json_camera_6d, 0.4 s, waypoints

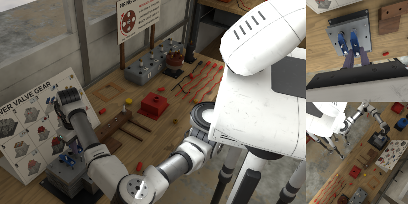R -267 163 994, -5 76 65, 55 -52 65, 19. Base. Camera 957, 5 -76 -64
{"arm": {"position": [-0.267, 0.163, 0.994], "rotation": [-0.832, -0.390, 0.394, 0.552, -0.517, 0.654], "gripper": 0.019}, "base": [0.000, 0.000, 0.000]}

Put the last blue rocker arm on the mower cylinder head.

{"arm": {"position": [-0.266, 0.168, 0.998], "rotation": [-0.833, -0.390, 0.391, 0.550, -0.517, 0.656], "gripper": 0.000}, "base": [0.000, 0.000, 0.000]}
